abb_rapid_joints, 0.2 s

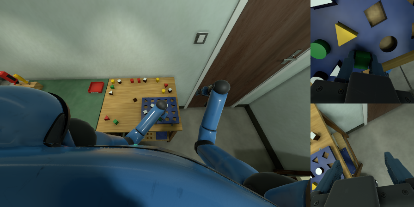R joints 0 17 113 0 -104 0, 586 -215 1030, 43 0 -90, 0 -100 0, 94. L joints -25 2 97 0 -99 1, 417 59 821, 0 0 -100, -40 -92 0, 35. Torso joints 728. Base. Camera 95 17 1636, 48 13 -87, 25 -97 0
T_ROB_R: MoveAbsJ [-0.3,17.1,112.8,-0.4,-104.2,0.2], vmax, fine, tool0;
T_ROB_R: g_MoveTo 94.0;
T_ROB_L: MoveAbsJ [-24.9,2.5,96.7,0.0,-99.2,1.1], vmax, fine, tool0;
T_ROB_L: g_MoveTo 34.9;
Set_torso [727.5];
Set_base [0.0,0.0,0.0];

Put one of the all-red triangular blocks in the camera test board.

T_ROB_L: MoveAbsJ [-24.6,2.6,101.0,0.0,-103.6,1.2], vmax, fine, tool0;
T_ROB_L: g_MoveTo 42.9;
Set_base [-0.1,-0.1,0.0];
